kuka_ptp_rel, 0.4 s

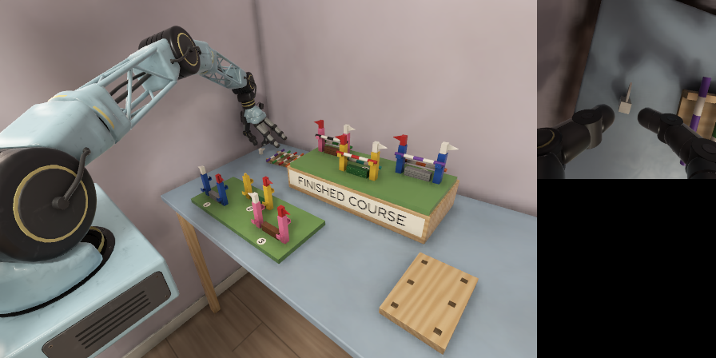R joints -38 73 -12 44 8 58 107, 872 501 66, 14 -1 -99, 23 -97 5, 24, tips 0 -25 176, 30 124 157, 0 22 178, -30 119 162. Torso joints 499. Base. Camera 114 -432 544, 56 66 -50, 71 -69 -12

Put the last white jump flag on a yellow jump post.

PTP_REL {A1 0.08, A2 0.38, A3 0.00, A4 -0.39, A5 0.12, A6 0.16, A7 0.28}
GRIP(23.2)
